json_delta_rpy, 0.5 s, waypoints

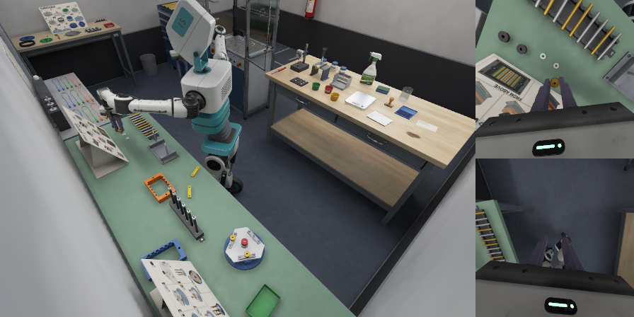R 355 -295 1110, 0 0 -100, -77 -64 0, 37. L 585 221 948, 0 0 -100, -98 -19 0, 24. Base. Camera -484 1200 1935, 20 -68 -71, -96 -28 0

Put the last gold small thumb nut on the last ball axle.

{"right": {"position": {"x": -0.2, "y": 0.2, "z": 0.1}}, "left": {"position": {"x": -124.3, "y": 155.2, "z": 34.4}, "rotation": {"roll": 0.0, "pitch": -0.2, "yaw": 30.5}, "grip": 0.00}}
